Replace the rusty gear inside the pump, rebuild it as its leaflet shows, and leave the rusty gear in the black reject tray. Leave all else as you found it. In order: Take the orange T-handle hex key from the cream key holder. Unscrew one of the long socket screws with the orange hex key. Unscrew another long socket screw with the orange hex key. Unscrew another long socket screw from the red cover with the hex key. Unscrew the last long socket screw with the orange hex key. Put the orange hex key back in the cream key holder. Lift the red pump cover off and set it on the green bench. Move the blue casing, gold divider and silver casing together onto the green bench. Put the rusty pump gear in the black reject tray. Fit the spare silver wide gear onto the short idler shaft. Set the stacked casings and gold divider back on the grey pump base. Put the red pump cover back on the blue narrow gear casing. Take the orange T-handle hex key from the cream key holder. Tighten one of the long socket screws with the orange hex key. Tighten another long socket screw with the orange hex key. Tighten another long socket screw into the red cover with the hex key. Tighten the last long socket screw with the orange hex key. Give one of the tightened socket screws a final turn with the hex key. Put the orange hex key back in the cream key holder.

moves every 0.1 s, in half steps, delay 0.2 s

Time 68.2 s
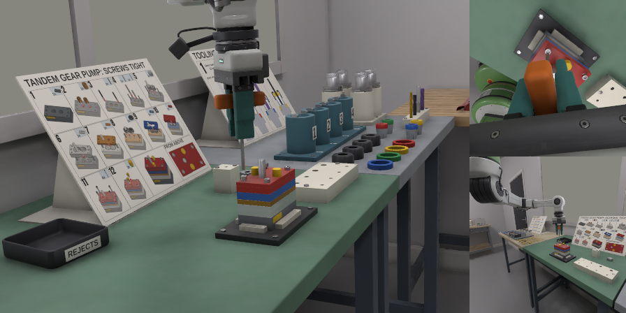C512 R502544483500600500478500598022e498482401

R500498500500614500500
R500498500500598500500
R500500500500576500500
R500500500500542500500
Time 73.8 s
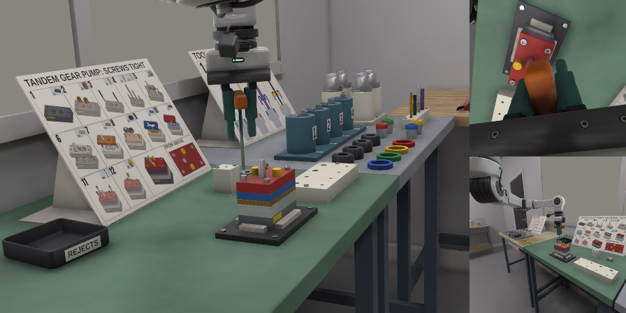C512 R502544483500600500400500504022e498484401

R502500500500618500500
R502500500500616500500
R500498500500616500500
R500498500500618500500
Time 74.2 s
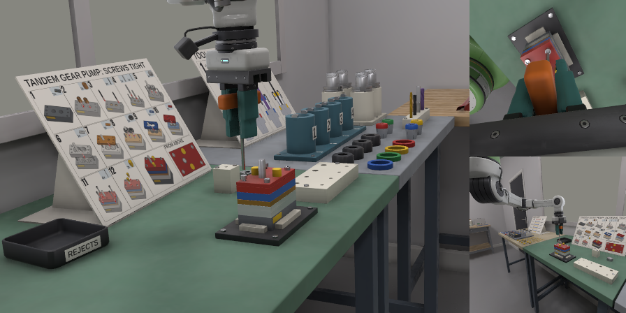C512 R502544483500600500439500579022e498482401

R500500500500618500500e498484502
R500500500500618500500
R500498500500614500500
R500498500502598500500e500490500
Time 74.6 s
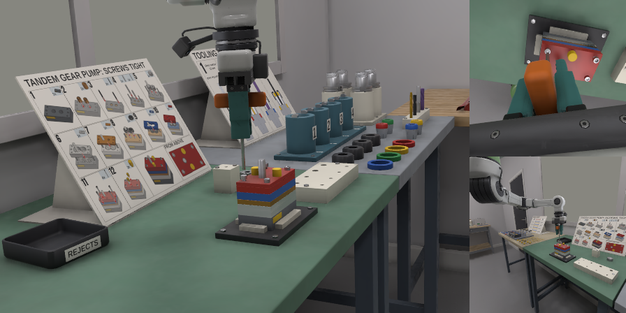C512 R502544483500600500532500595022e497479401

R500498500502576500500
R500498500500542500500
R500500500500514500500
hold
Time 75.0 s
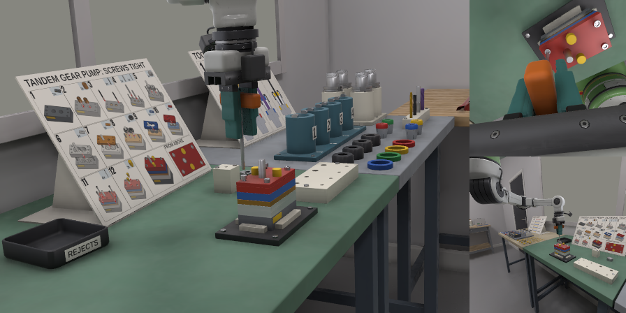C512 R502544483500600500577500563022e497478401

R502500500500500500500
R502498500
R500498500
R500504500
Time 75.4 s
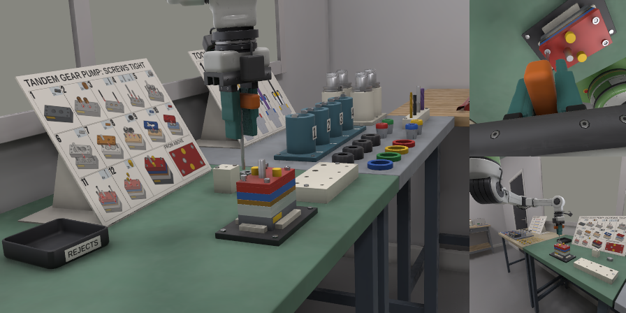C512 R502544483500600500578500562022e497478401

R500514500
R500518500
R500514500
R500508500500486500500
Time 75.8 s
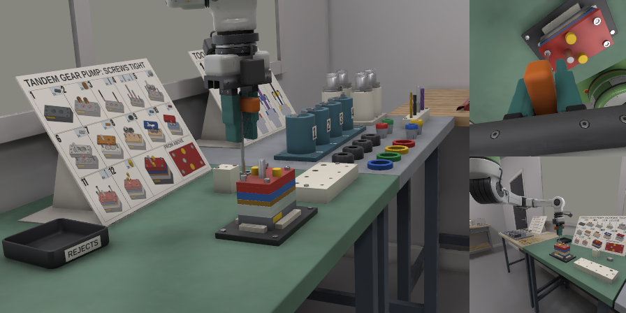C512 R502546483500600500578500563022e497480401

R500502500500458500500
R500502500500428500500e502506498
R500502500500404500500
R500502500500390500500
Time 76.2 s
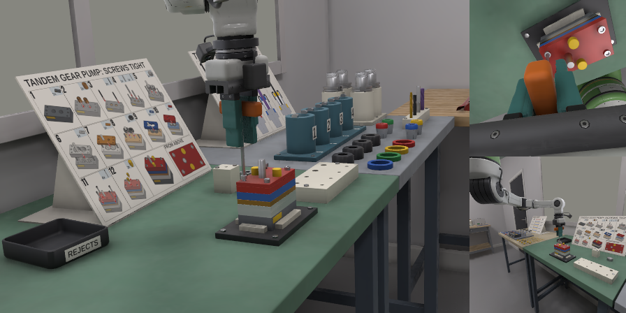C512 R502547483500600500564500577022e498481401

R500502500500384500500e502516500
R500502500500384500500
R500502500500384500500e502514500
R500502500500386500500
